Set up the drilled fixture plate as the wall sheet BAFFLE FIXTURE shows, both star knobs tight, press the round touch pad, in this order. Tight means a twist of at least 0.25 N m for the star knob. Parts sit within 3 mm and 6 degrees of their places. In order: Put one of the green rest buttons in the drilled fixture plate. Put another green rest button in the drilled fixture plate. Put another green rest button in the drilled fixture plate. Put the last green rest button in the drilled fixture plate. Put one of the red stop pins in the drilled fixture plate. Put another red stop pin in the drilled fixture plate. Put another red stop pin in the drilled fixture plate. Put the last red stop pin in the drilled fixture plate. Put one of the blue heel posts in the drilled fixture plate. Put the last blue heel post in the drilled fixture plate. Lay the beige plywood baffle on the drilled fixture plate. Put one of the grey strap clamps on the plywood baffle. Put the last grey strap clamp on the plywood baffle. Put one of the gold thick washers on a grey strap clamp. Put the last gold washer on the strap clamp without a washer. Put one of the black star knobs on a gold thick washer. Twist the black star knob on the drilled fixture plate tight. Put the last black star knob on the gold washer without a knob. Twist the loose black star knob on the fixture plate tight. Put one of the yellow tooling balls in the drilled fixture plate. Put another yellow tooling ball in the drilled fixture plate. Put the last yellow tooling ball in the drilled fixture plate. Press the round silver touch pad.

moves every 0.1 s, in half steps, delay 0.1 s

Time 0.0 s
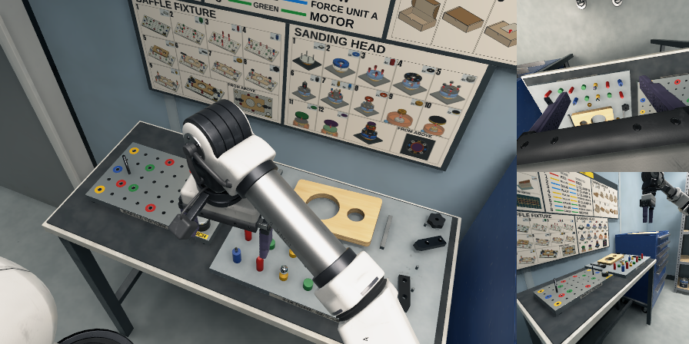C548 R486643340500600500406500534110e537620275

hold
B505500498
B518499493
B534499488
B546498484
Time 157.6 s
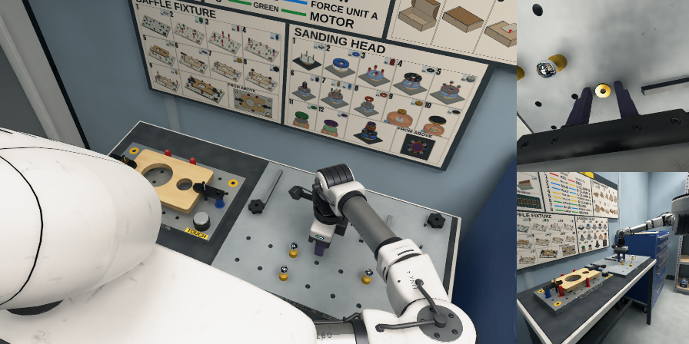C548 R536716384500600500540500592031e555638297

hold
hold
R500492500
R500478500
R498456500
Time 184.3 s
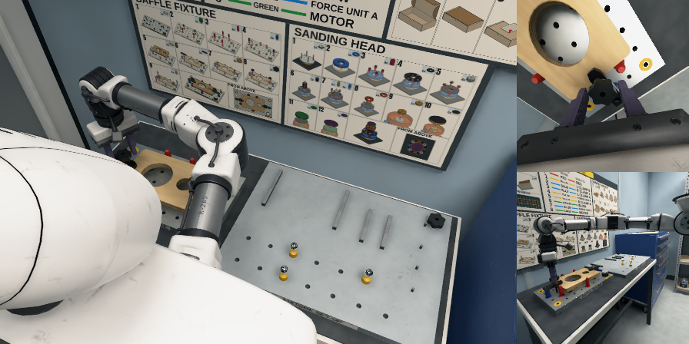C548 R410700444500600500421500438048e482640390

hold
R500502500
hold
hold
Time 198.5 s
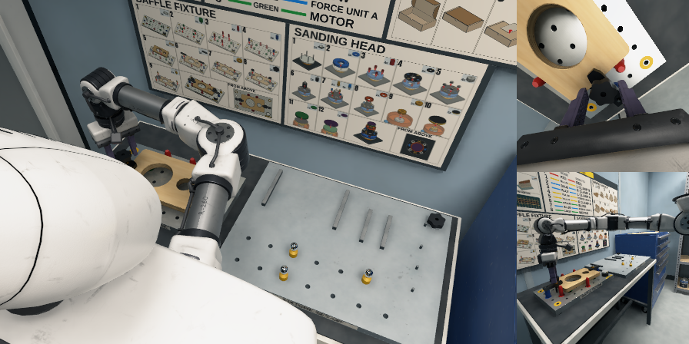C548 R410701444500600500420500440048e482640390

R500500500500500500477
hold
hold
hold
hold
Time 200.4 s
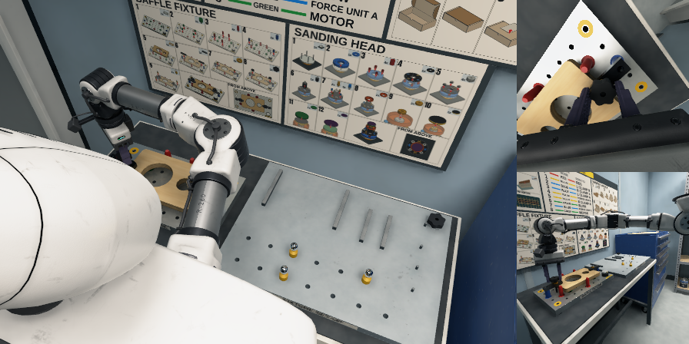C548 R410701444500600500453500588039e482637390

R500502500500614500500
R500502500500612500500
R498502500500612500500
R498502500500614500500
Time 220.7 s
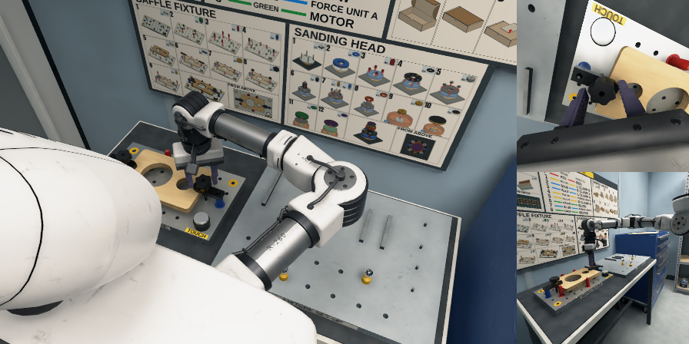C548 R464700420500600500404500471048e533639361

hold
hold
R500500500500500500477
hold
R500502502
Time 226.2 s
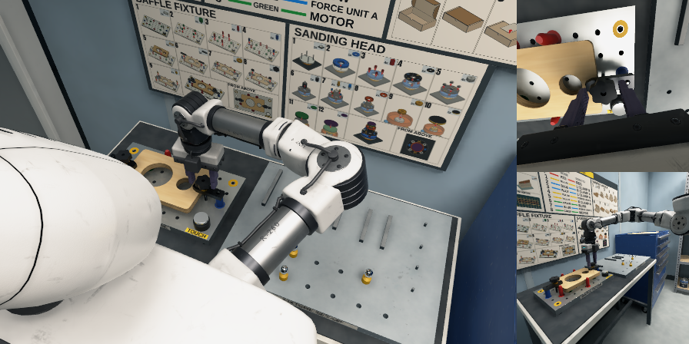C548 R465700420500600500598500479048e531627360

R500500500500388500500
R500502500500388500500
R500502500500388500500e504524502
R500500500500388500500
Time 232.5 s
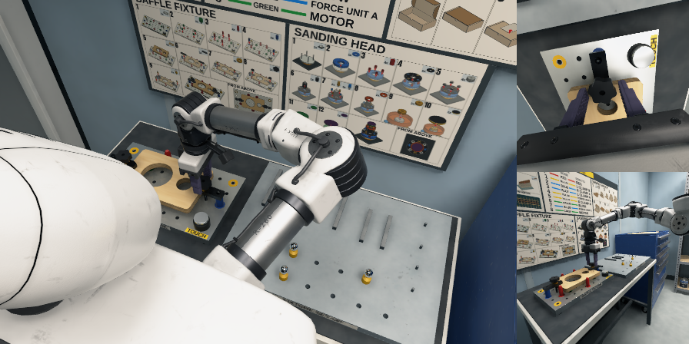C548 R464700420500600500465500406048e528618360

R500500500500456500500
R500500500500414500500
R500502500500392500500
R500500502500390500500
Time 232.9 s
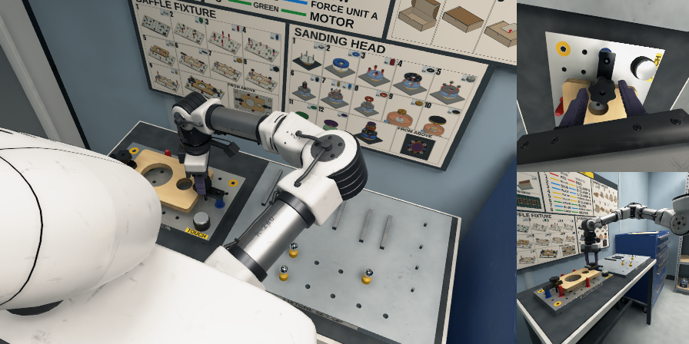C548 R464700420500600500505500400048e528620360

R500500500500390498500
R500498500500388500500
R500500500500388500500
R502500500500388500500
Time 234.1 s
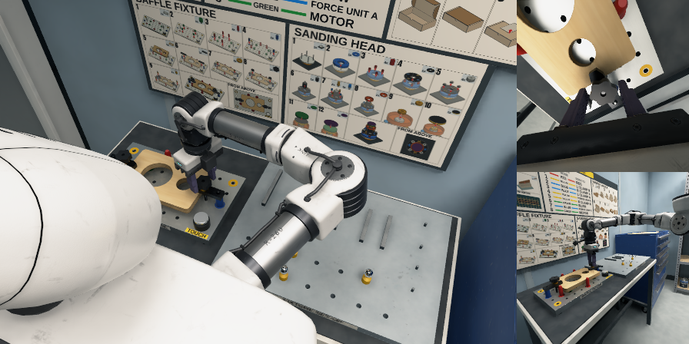C548 R464700420500600500561500579048e532632361

R500500500500390500500
R500502500500388500500
R500502500500388500500
R500500500500388500500
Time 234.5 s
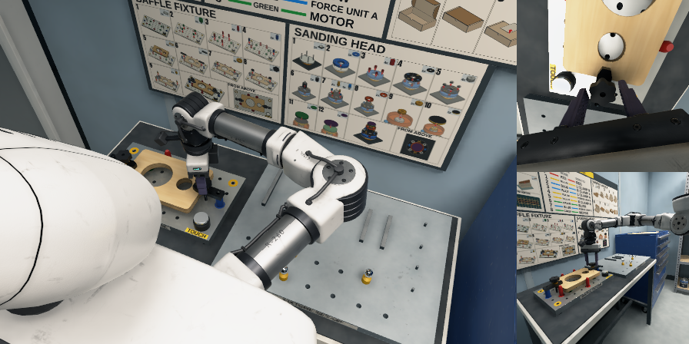C548 R464700420500600500486500599048e532635361

R500498500500388500500
R500500500500390500500
R500500500500390500500
R500500500500388498500
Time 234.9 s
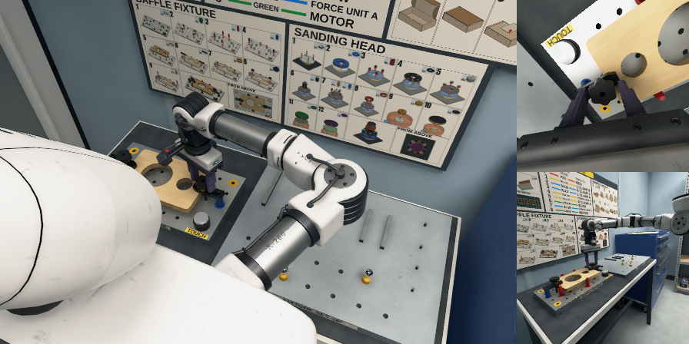C548 R464700420500600501419500558048e533637360

R500500500500388498500
R498500500500388500500e500516502
R498500500500388500500
R500500500500396500500
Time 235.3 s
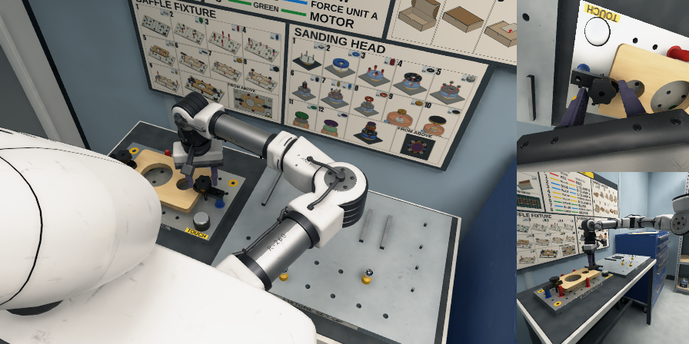C548 R464700420500600501402500481048e533639361

R500500500500434500500
hold
R500500500500496498500
R500500500500500498477
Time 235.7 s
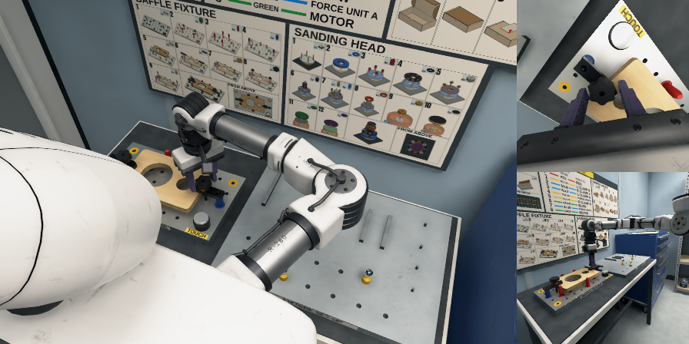C548 R464700420500600501417500445048e533641361

hold
hold
hold
hold
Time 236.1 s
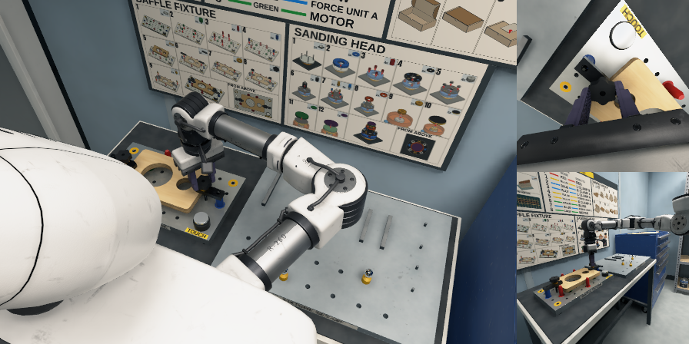C548 R464700420501600501417501445038e533640361

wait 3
R498500498500544502500
R498500498500590502500
R498500498500610502500
R498500498500612502500
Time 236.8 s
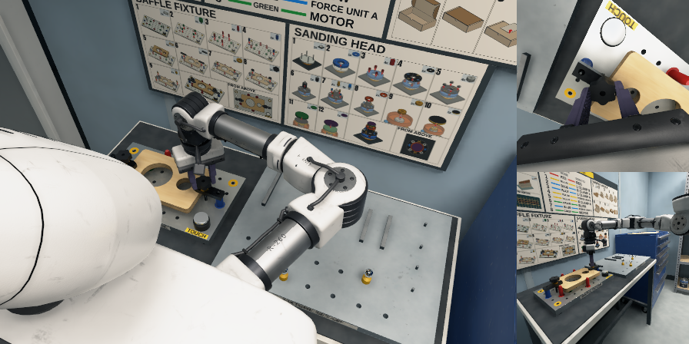C548 R464700420501600501404501472037e533639361

R498498498500612502500
R498498498500612502500
R498498498502614502500
R498500498502614502500e502500498
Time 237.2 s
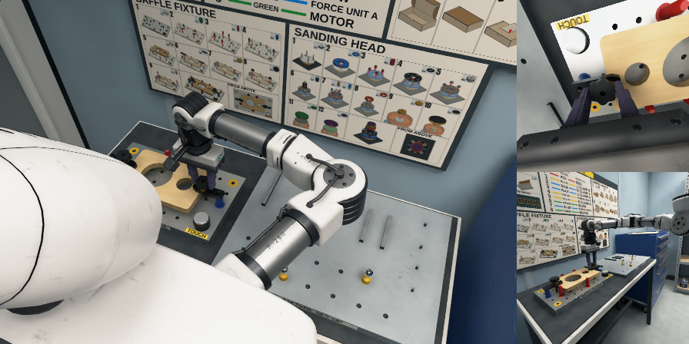C548 R465700420501600500413501550037e532637361

R496500498502612502500
R496500498502612502500
R496500500502612502500
R496500500502614502500
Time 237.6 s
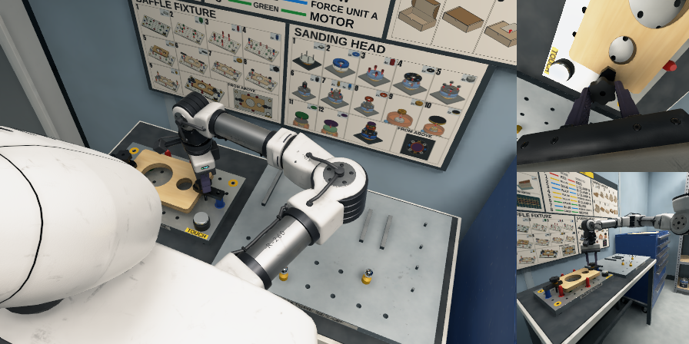C548 R465700420501600500476501597037e532636361

R496500500502614500500
R496500500502612500500
R496500502502612500500
R496500502502612500500
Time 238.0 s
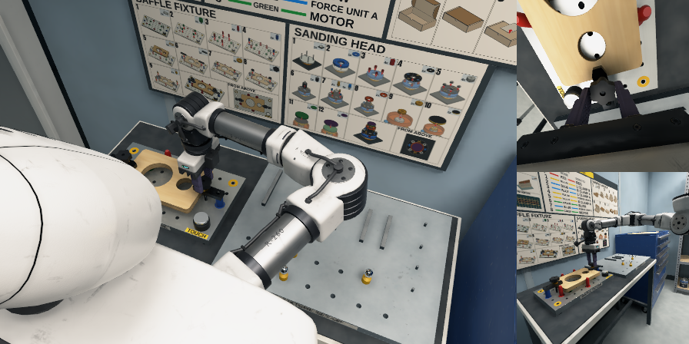C548 R465700420501600499554501584037e532634361

R496500502502612500500
R496500502502614500500
R496500504502614500500
R496500504502612498500
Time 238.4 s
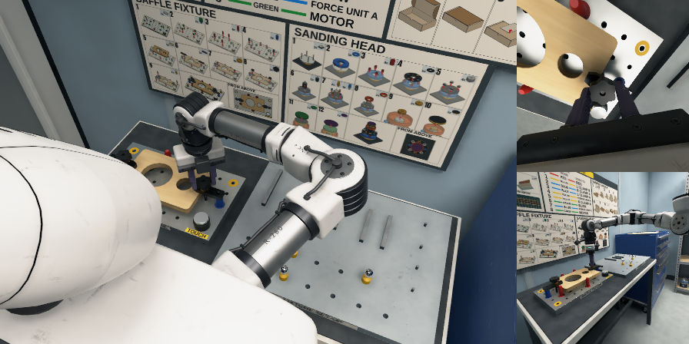C548 R465700420500600499598500520037e531630360

R498500502502612498500
R498500502502614498500
R498500502502614498500
R498500504502612498500
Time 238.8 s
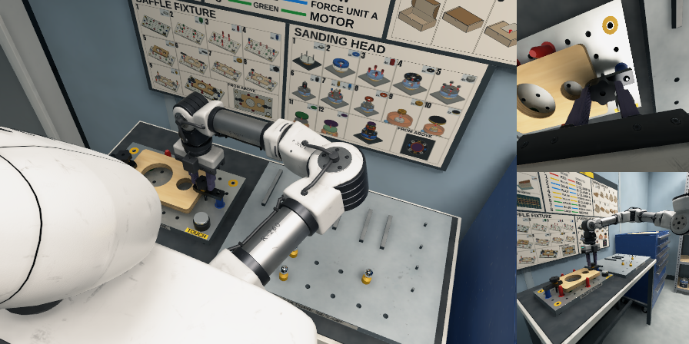C548 R465701420499600499582500443037e531626360

R498500502500612500500
R498498502500612500500e492482500
R498498502500612500500
R498500500500606500515
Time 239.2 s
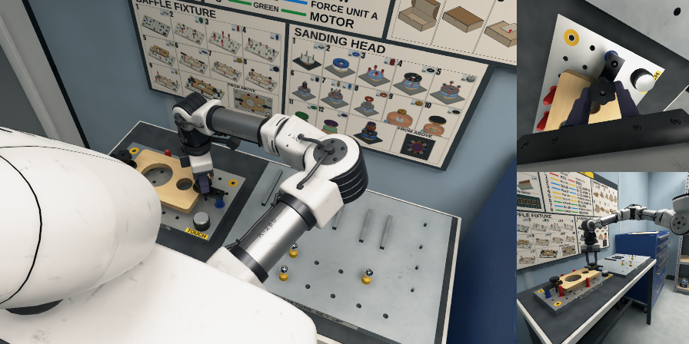C548 R464701420500600500515500401037e529622360

R498500500500568500511
R498500500500526500500
hold
hold
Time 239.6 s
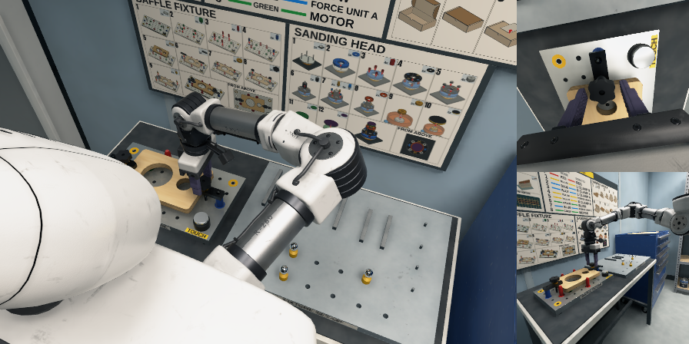C548 R464701420500600500466500406049e528619360

hold
R502500500500492500500
R502500500500456500500
R500500500500416500500
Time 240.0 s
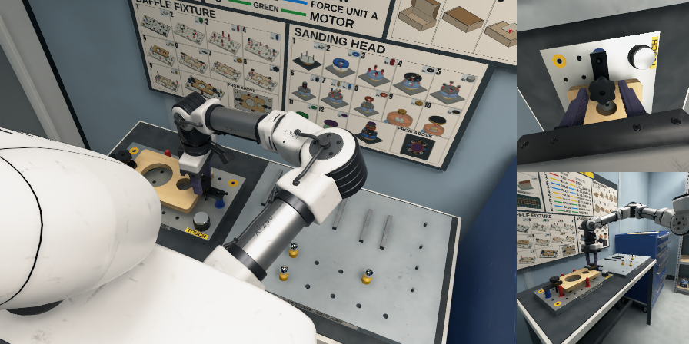C548 R464701420500600500471500404048e528619360

R500500500500394500500
R500498500500388500500
R500500500500388500500
R500500500500388500500
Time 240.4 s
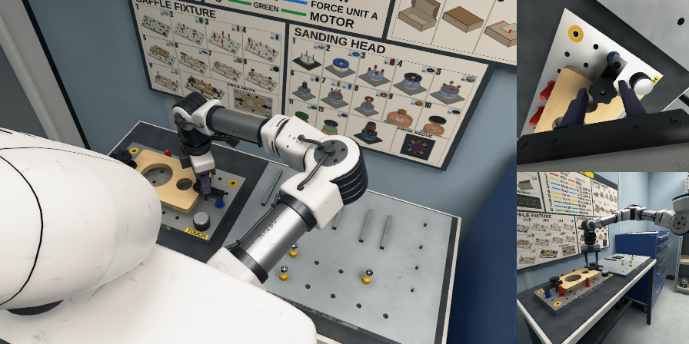C548 R464700420500600500545500411048e529623360

R500500500500390500500
R502500500500390500500e508524500
R500500500500388500500
R500500500500388500500
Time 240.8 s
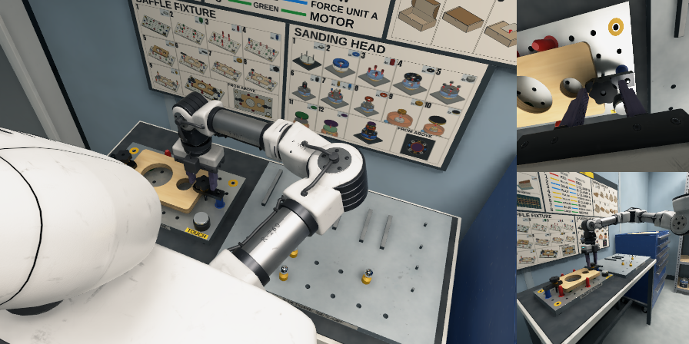C548 R465700420500600500592500461048e531628360

R500500500500388500500
R500500500500388500500
R500500500500388500500
R500502500500390500500
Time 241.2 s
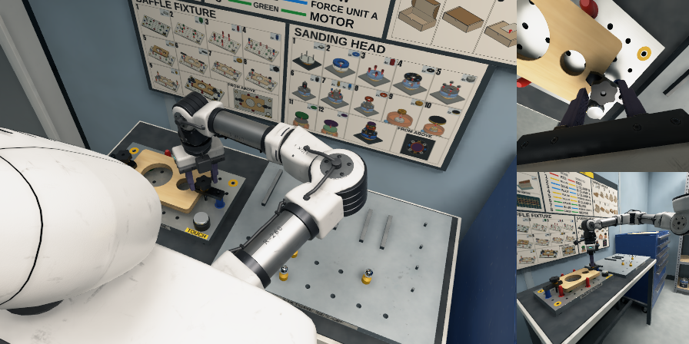C548 R465700420500600500587500549048e531631360

R500502500500390500500
R500500500500388500500
R500500500500388500500
R500500500500388500500
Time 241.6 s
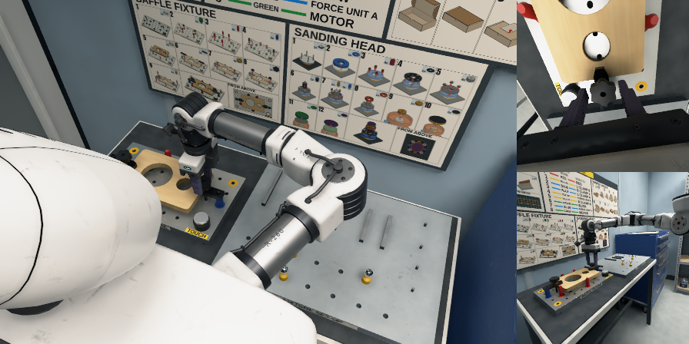C548 R464700420501600500525500597048e532634361

R500500500500390500500
R500500500500390500500
R500500500500388500500
R500500500500388500500
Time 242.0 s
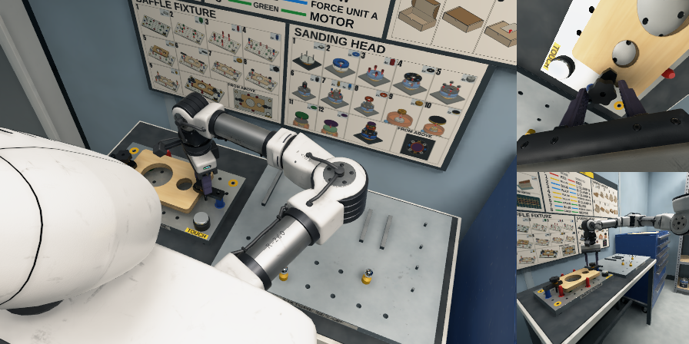C548 R464701420500600500448500585048e532636361

R500500500500388500500
R500500500500388500500
R500500500500388500500e502514500
R500500500500390498500
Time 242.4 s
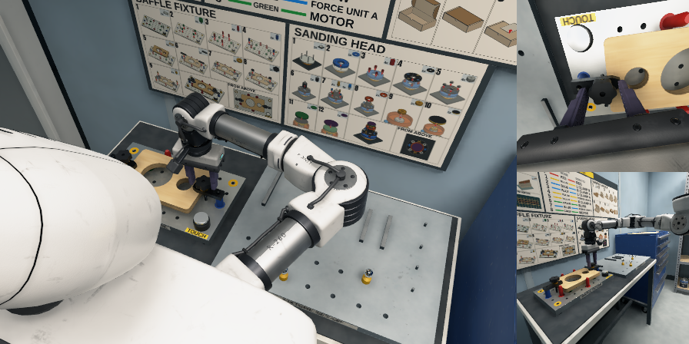C548 R464700420500600501402500520048e533638360

R500500500500390498500
R498500500500396500500
R498500500500434500500
R500500500500474500500
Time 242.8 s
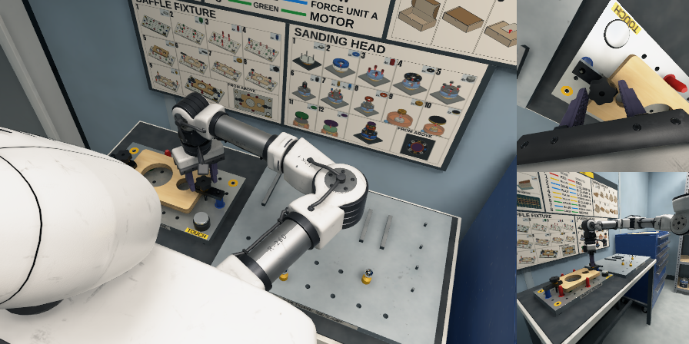C548 R464701420500600501415500448048e533640361

hold
R500500500500500500477
hold
hold
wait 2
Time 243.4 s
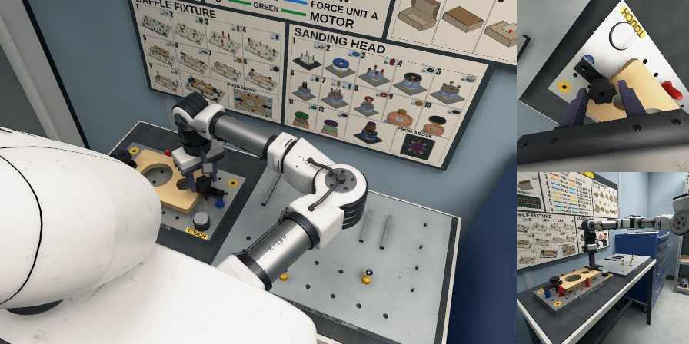C548 R464700420500600501417500444048e533640361

hold
hold
hold
R498500498498546500500
R498500498500592500500
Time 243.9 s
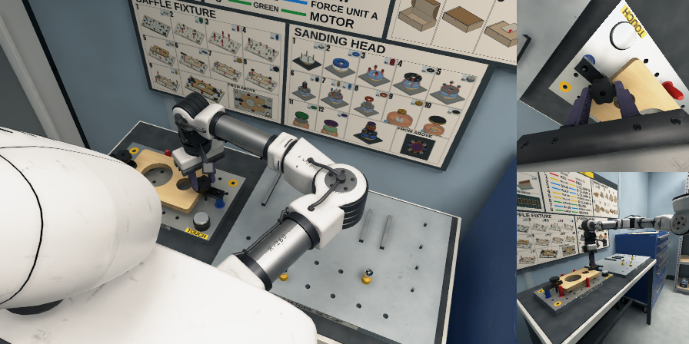C548 R464700420500600501417501444038e533640361

R498500498500612500500
R498500498500612500500e498502502
R498500498500614502500
R496500498500614502500
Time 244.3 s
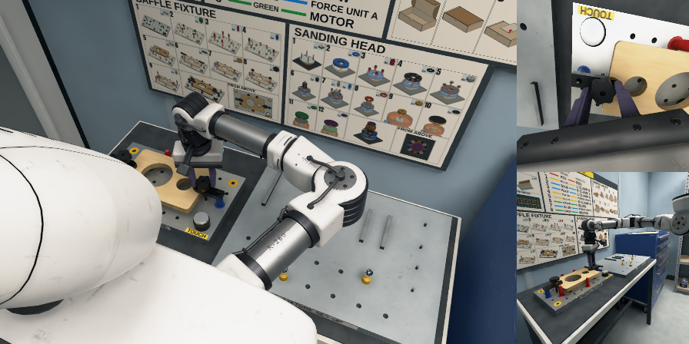C548 R465701420501600501400501502038e533639361

R496500500500614502500
R496500500500614502500
R496500500500614502500
R496500500500614502500
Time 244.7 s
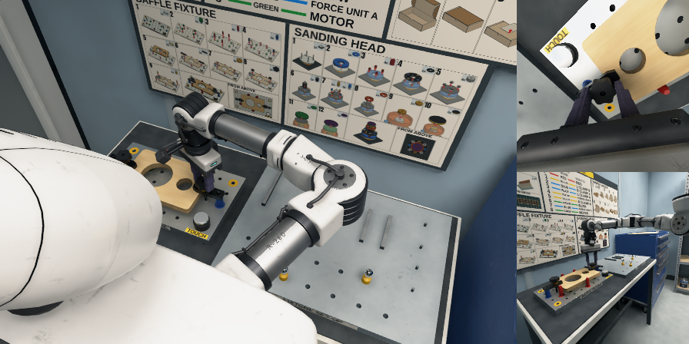C548 R465701420501600500441501581038e532638361

R496500500502616502500
R496500500502616502500
R496500500502614500500
R496500500502614500500
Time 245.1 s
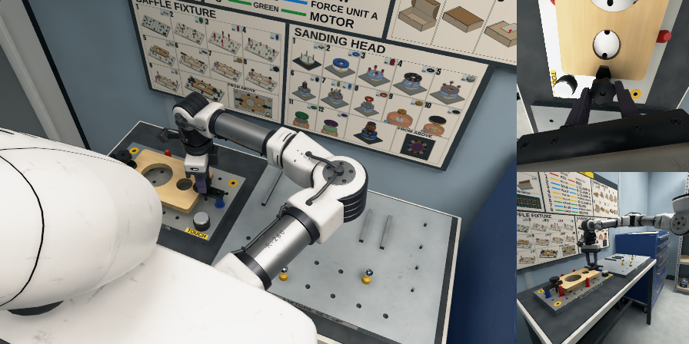C548 R465701420501600500519500598038e532635361

R496500500502614500500
R496500500502614500500
R496500500502614500500
R496502502502616500500
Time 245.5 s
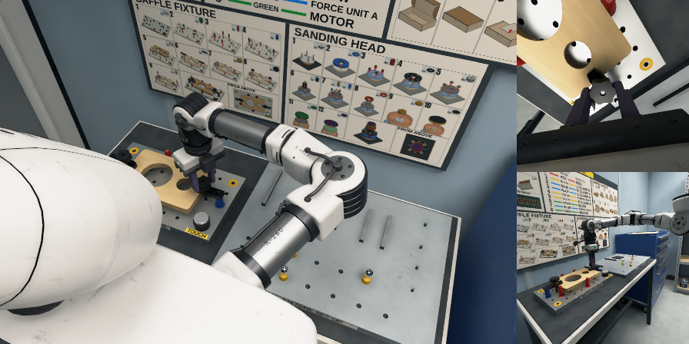C548 R465701420500600499578500562038e532632360

R498502502502616500500
R498502502502610500500e498492500
R498502502500586500500
R498502502500560500500
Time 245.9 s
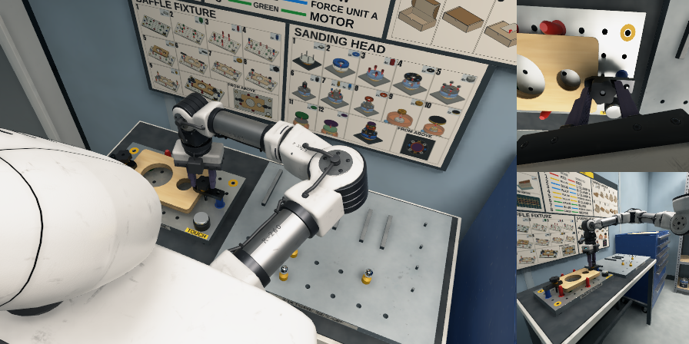C548 R465701420500600500597500477038e531629360

R500500500500482500500
hold
hold
hold
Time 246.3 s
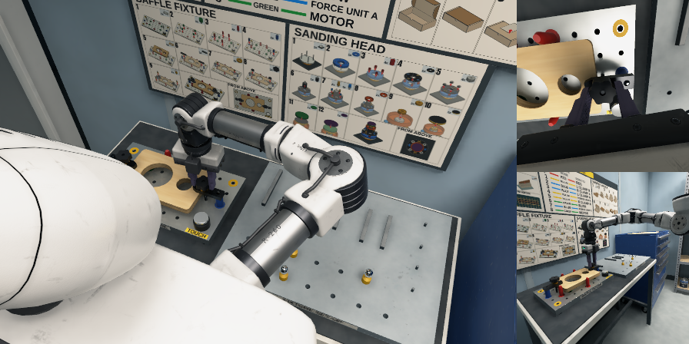C548 R465701420500600500596500471038e531629360

hold
R500500502500498500514
R500500502500498500513
hold
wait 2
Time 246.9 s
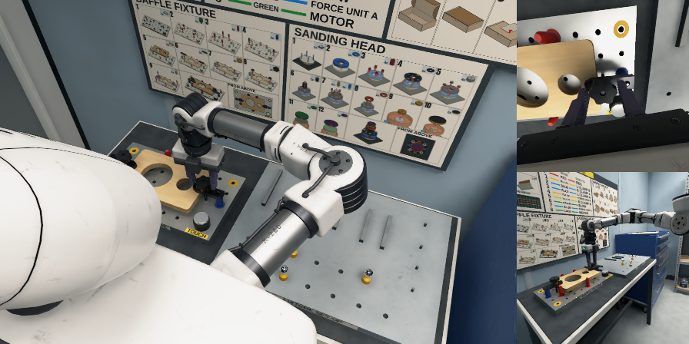C548 R465701420500600500596500472046e531629360

hold
R500496498
R502482498
R506470496502496500500
R512472492502486500500
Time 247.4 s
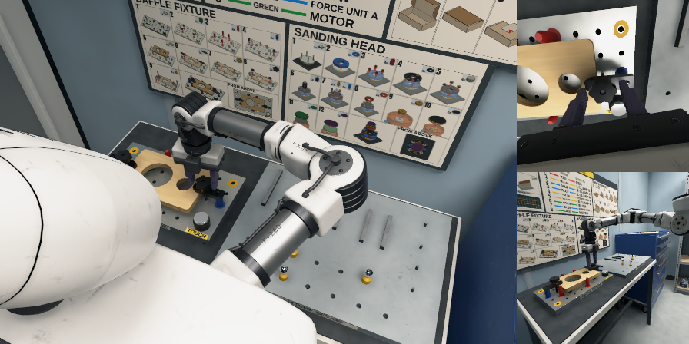C548 R465700420500600500596500472050e531628360

R520480483500476500500
R529486477498468500500
R533488475500464500486
R535492473500464500500
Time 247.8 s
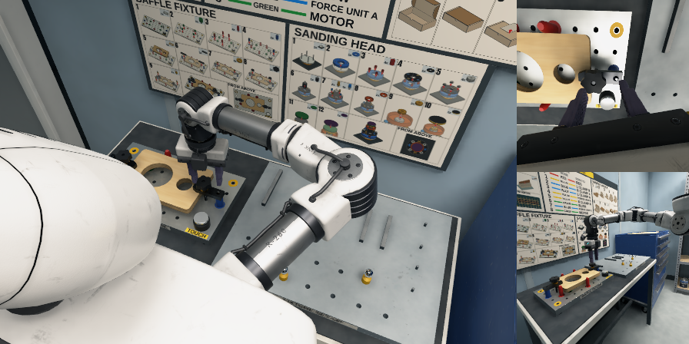C548 R469694417500600500599500487050e534626355

R535494473500464500500
R533496475500464500500
R531496477500464500500
R531496475498464500500
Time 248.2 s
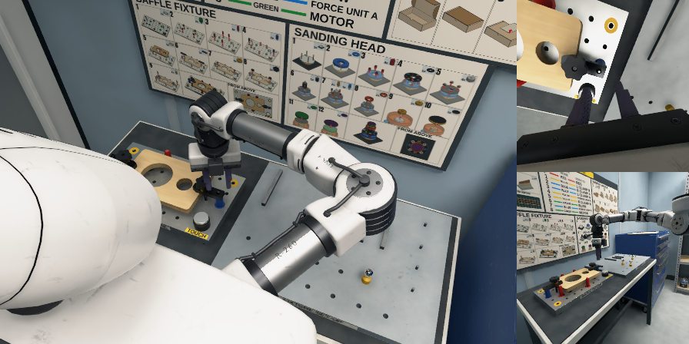C548 R476693411500600501599500514036e540627347

R531496475498464500500
R529498477500464500500
R529500479500464500500
R529502479500464498500
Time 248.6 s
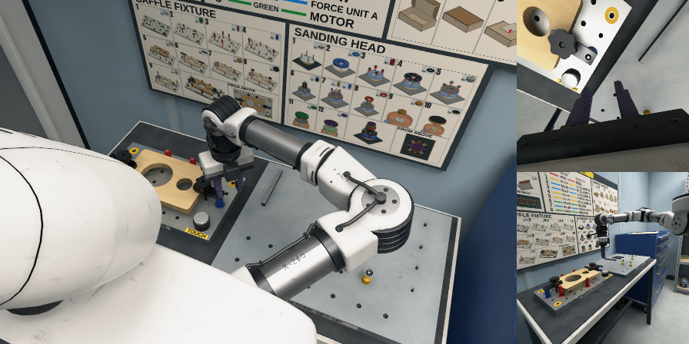C548 R482692406500600500592500540036e544628340

R529500477500464498500
R529498477500464500500
R529498477498464500500
R529500479498464500500
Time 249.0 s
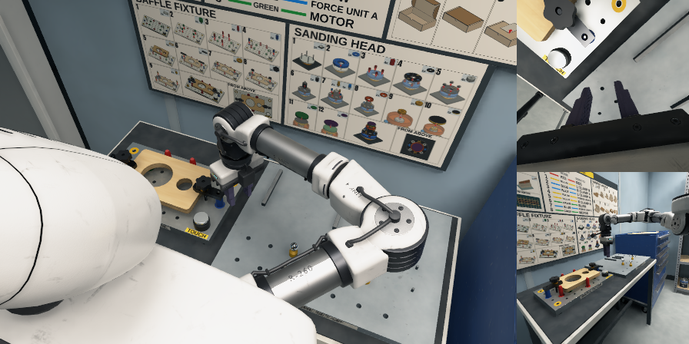C548 R488692402500600501578499562036e548629333

R529502479500464500500
R529502479500464500500
R529500479500464500500
R529500479500464500500
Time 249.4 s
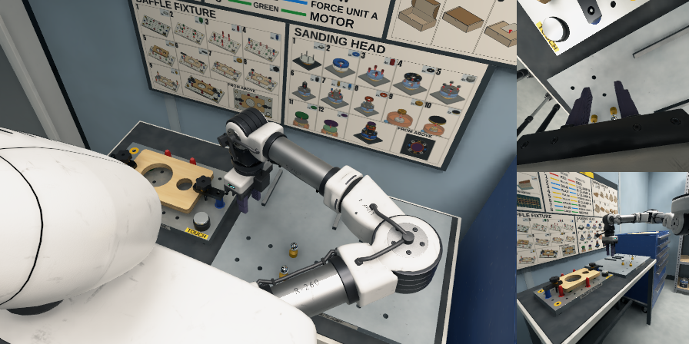C548 R495692397500600500559500581036e550631326

R531502477500464500500
R531502477500464500500
R529502477500464500500
R529504477500464498500
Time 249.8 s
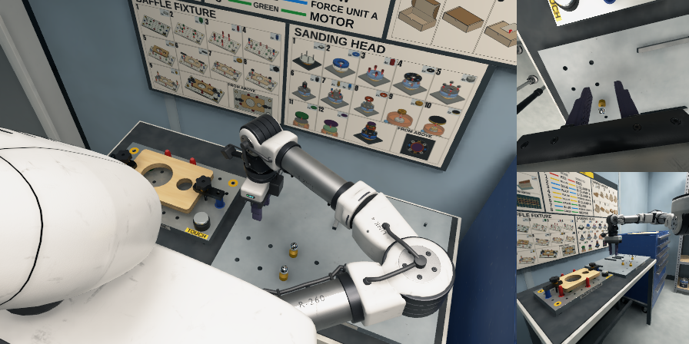C548 R501693392500600501536499593036e553633318

R531506477498464498500
R533508477498464500500
R533508477500464500500
R533506475500464500500
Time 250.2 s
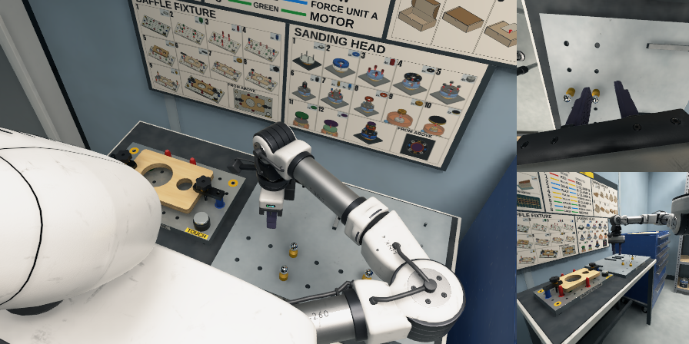C548 R508694388500600500510500600036e554635310

R533508473500464500500e503520460
R531512473500466500500
R529516477500468500500
R524518481500472498500
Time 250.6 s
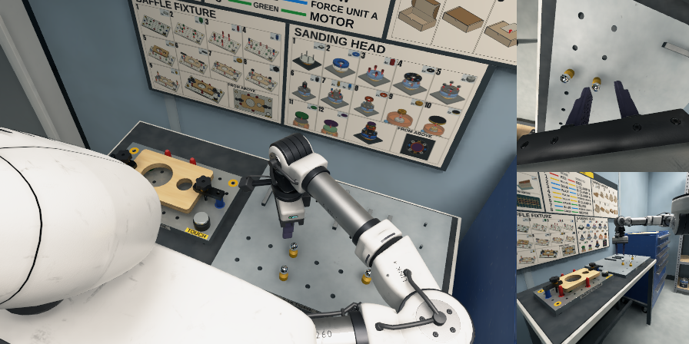C548 R514696382500600501484499599036e555639301

R518520486500476500500
R512522492500480500500
R508522496498486500500
R502520498
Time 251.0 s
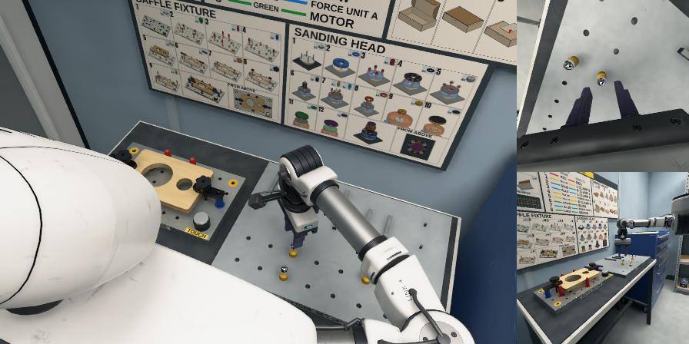C548 R518700379500600501466499594036e555642296

R500516500
R500510500
hold
hold
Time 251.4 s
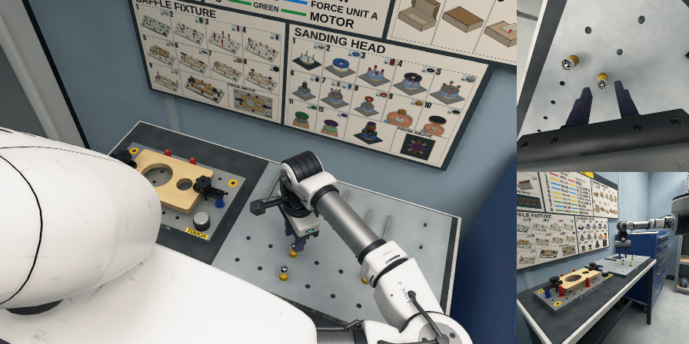C548 R519703379500600500463500593036e555644296

R500516500
R502534500
R502548500
R500550500
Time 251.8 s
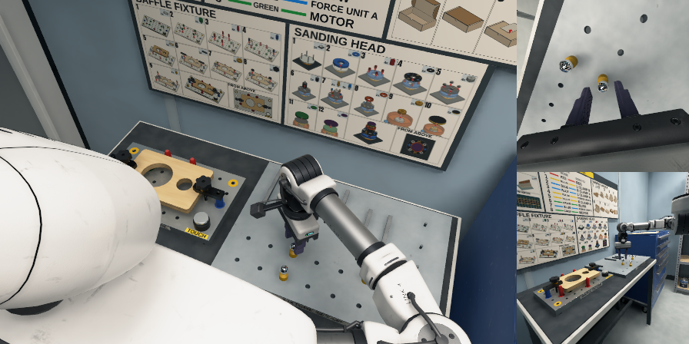C548 R519707379500600500463500593036e555645296

R500542500
R498530502
R500514502
R500504500
